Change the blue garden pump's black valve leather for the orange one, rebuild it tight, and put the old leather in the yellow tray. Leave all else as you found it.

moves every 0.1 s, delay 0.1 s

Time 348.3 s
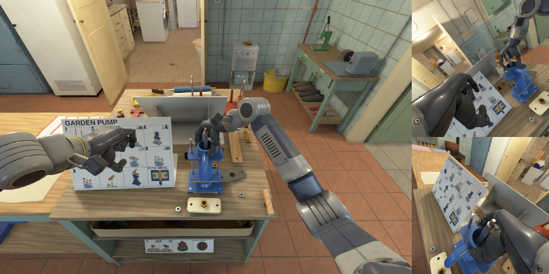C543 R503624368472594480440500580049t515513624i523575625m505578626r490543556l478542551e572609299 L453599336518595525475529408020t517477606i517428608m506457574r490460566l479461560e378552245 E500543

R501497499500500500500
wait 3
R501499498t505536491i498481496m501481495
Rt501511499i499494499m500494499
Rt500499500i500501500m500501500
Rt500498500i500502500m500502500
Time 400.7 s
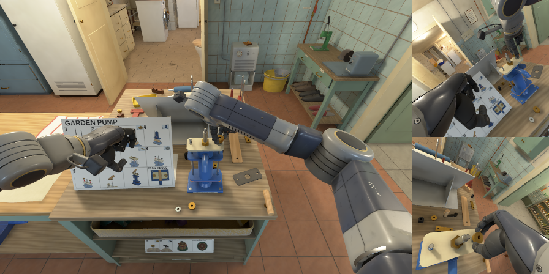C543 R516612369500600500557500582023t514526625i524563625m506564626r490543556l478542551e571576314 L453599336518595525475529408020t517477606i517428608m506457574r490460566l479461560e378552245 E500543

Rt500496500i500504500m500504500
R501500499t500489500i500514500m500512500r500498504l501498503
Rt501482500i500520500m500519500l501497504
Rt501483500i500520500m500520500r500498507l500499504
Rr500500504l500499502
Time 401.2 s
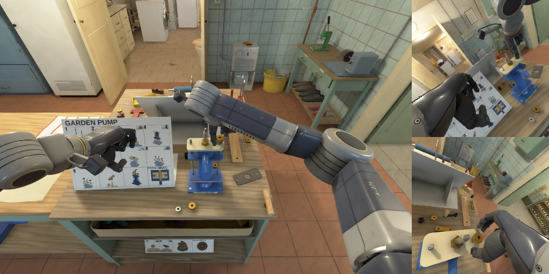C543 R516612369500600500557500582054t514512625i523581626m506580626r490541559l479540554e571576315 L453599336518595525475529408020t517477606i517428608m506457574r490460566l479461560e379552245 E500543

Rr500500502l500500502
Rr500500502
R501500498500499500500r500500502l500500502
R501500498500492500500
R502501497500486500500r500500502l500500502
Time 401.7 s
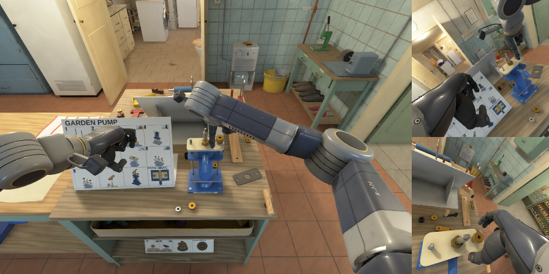C543 R516612369500600500555500583070t515504624i523589626m506589626r490541564l478540557e571576315 L453599336518595525475529408020t517477606i517428608m506457574r490460566l479461560e379552245 E500543

R502501497500486501500
R502500498500488501500
R501500499500483500500r500499501l501500501
R500500499500477500500e519500494
R501499499500474500500
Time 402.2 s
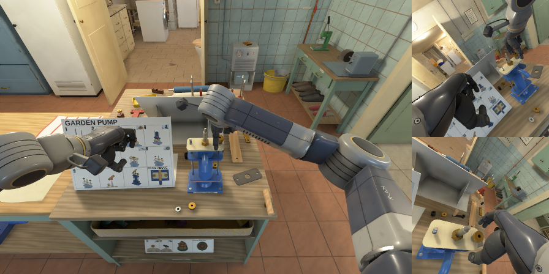C543 R516613368500600499528501596070t515504624i523589626m506589626r490540566l478540559e579578312 L453599336518595525475529408020t517477606i517428608m506457574r490460566l479461560e379552245 E500543

R502499500501475501500
R503500507501484501500
R502501515
R497501518
R493499517e488494506
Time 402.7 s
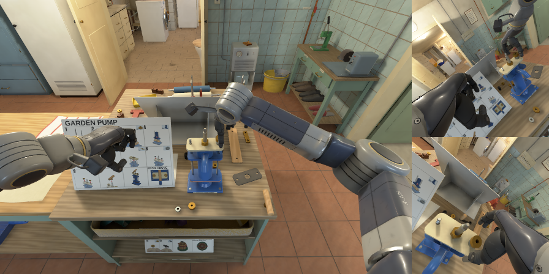C542 R516613373500600500499500600070t515504624i523589626m506589626r490540566l479540559e585579310 L453599336518595526475529408020t517477606i517428608m506457574r490460566l479461560e378552245 E500543

R493499513500500500500
R496498509t502505501
R499498508t502510501
R502499509t500512501
R505499509t498514501
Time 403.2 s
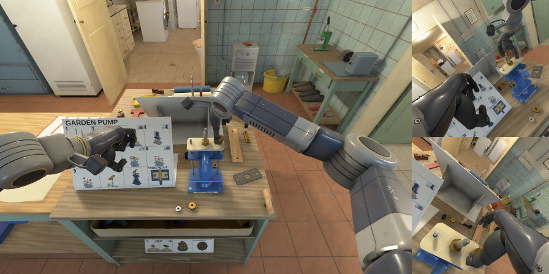C542 R513613379500600499499501600078t518496624i523589626m506589626r490540566l479540559e581577313 L453599336518595526475530408020t517477606i517428608m506457574r490460566l479461560e379552246 E500543

R508499508t495515501
R511499506t493514500
R513500504t490510500
R514501501t488505499
R513502497t488499499
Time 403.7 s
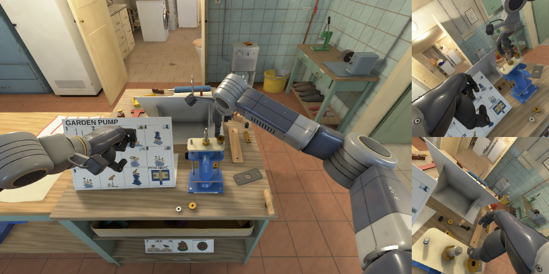C543 R516613382500600500499500600059t520515625i523589626m506589626r490540566l479540559e581576312 L453599336518595525475529408020t517477606i517428608m506457574r490460566l479461560e379552245 E500543

R510501492t491493499
R506500491t495490500
R502500491t499490500
R501500491t502490500
R498500492t504491500
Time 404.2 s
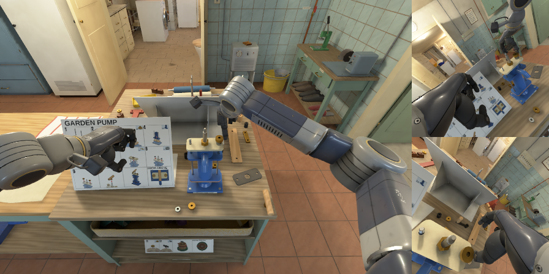C543 R519613379500600500499500600065t507510624i523589626m506589626r490540566l479540559e584578310 L453599336518595526475530408020t517477606i517428608m506457574r490460566l479461560e378552245 E500543

R495499492t506492500
R493499493t508494501
R492500495t510496501
R491500498t510499501e494496503
R491499501t510503501
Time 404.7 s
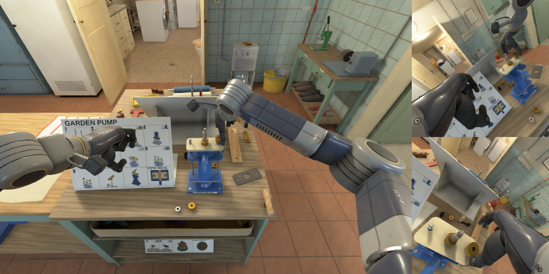C542 R516614376500600500499500600077t511497624i523589626m506589626r490540566l479540559e584578310 L453599336518595526475529408020t517477606i517428608m506457574r490460566l479461560e378552245 E500543

R493499504t508506501
R495499506t507508501
R498499508t503510501
R501499508t500511501
R504499507t497510501
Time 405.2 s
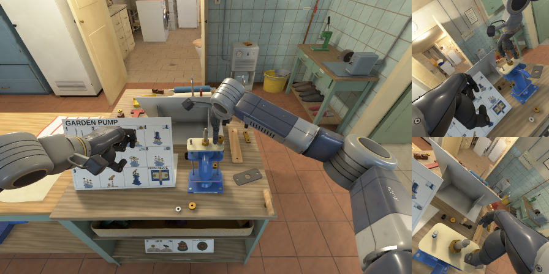C542 R513614379500600499499501600076t522498624i523589626m506589626r490540566l479540559e581577312 L453599336518595525475529408020t517477606i517428608m506457574r490460566l479461560e379552246 E500543

R506499507t495510500
R509499506t492509500
R512499504t491507500
R513499501t489504500
R513500498t486499500
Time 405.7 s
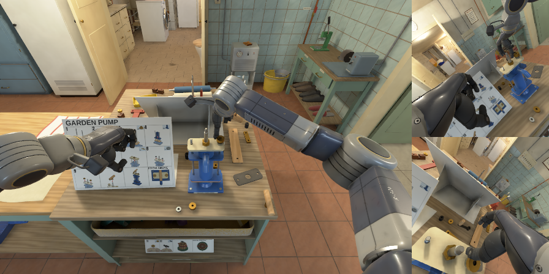C543 R515614382500600500499500600062t524512625i523589626m506589626r490540566l479540559e581577312 L453599336518595525475529408020t517477606i517428608m506457574r490460566l479461560e379552245 E500543

R510500496t486495499
Rt487490499
Rt492486499
R500500497t496485499
Rt500486499
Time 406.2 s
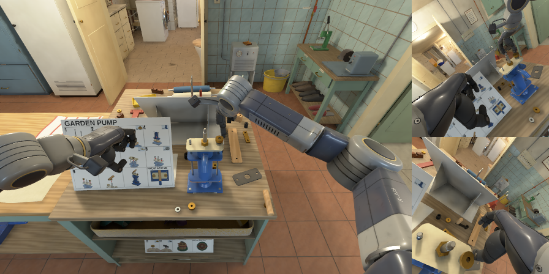C543 R518614381500600500499500600062t507512624i523589626m506589626r490540566l479540559e582577311 L453599335518595526475529408020t517477606i517428608m506457574r490460566l479461560e378552245 E500543

Rt504487500
R500500496t506489500
R501499493t509490500
R502499491t510491500
R500500490t511493500
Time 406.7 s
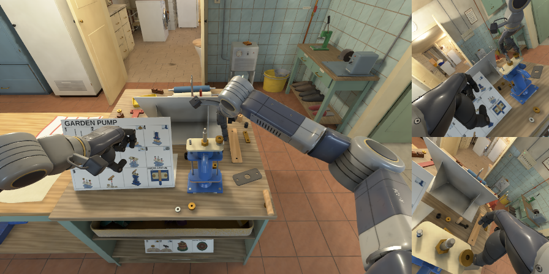C543 R519614380500600500499500600072t507503624i523589626m506589626r490540566l479540559e583578310 L453599335518595525475529408020t517477606i517428608m506457574r490460566l479461560e378552245 E500543

R498500491t511495500
R495500492t511498500
R494500493t510501500
R492499495t509503501
R491499497t508505501
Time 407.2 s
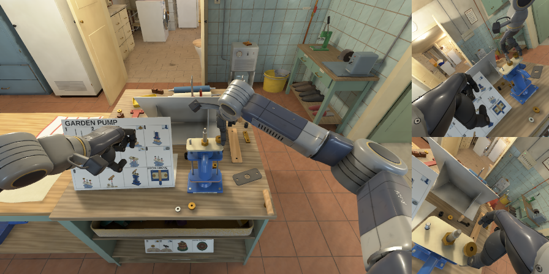C542 R518614377500600500499500600077t515497623i523589626m506589626r490540566l479540559e585579310 L453599336518595526475529408020t517477606i517428608m506457574r490460566l479461560e378552245 E500543

R490499500t507506501
R492499503t504508501
R495499505t501509501e493494504
R498499506t499510501
R501498507t497509500
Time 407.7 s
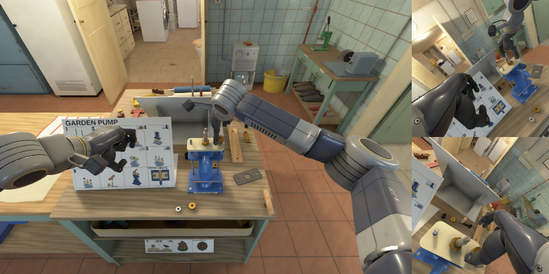C542 R514614378500600500499500600074t522500624i523589626m506589626r490540566l479540559e582578312 L453599336518595525475529408020t517477606i517428608m506457574r490460566l479461560e379552246 E500543

R503499508t495509500
R505499508t493509500
R508499507t491507500
R511499504t489505500
R513500501t488501500
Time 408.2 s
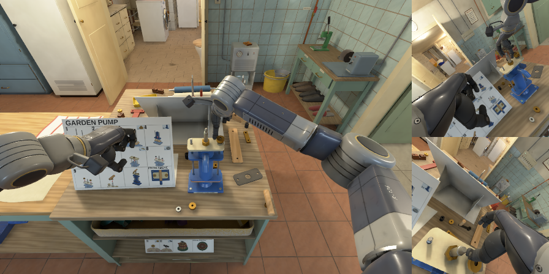C543 R514614382500600500499500600064t523510624i523589626m506589626r490540566l479540559e581577312 L453599336518595525475529408020t517477606i517428608m506457574r490460566l479461560e379552245 E500543

R513500498t487497500
R511501495t488493499
R509501492t491489499
R506501490t495488499
R503500490t499489500
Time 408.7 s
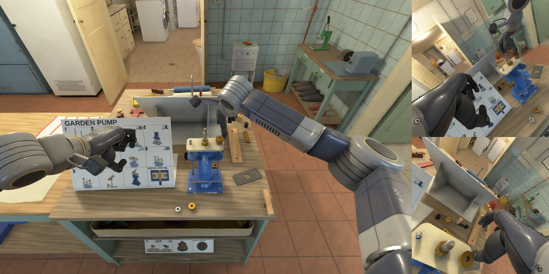C543 R518614381500600500499500600064t508511624i523589626m506589626r490540566l479540559e583577311 L453599335518595525475529408020t517477606i517428608m506457574r490460566l479461560e378552245 E500543

R500500491t503491500
R497500492t505494500
R495499493t506496500
R494499495t508498501
R492499497t509501501
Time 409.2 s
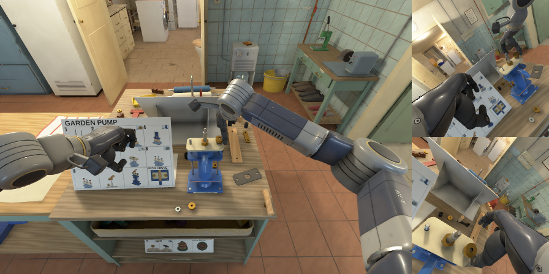C543 R518614377500600500499500600075t508499623i523589626m506589626r490540566l479540559e585578310 L453599336518595525475529408020t517477606i517428608m506457574r490460566l479461560e378552245 E500543

R491499499t509503501
R491499502t510506501
R492499506t510508501
R494499509t508510501
R498499510t504512501
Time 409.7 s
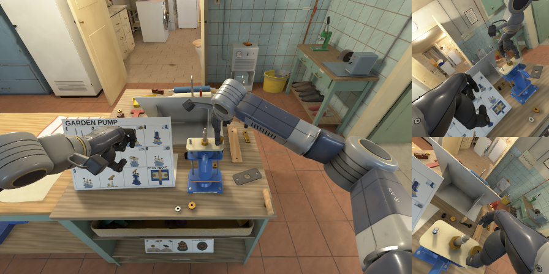C542 R513614378500600499498501600078t519497624i523589626m506589626r490540566l479540559e581578312 L453599336518595526475530408020t517477606i517428608m506457574r490460566l479461560e378552246 E500543

R503499509t500512501
R507499507t497510500
R509499505t495507500e503495500
R510499503t492504500e504498499
R512500501t490500500e505501498
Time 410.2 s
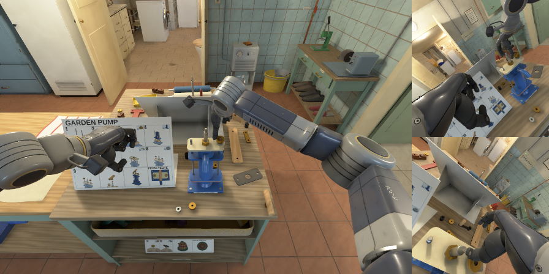C543 R514614381500600500499500600064t524511624i523589626m506589626r490540566l479540559e581577312 L453599336518595525475529408020t517477606i517428608m506457574r490460566l479461560e379552245 E500543

R513501498t488497500e507503497
R513502496t487493500e508502497
R511502493t486489499
R508501490t488485499
R503501488t493483499
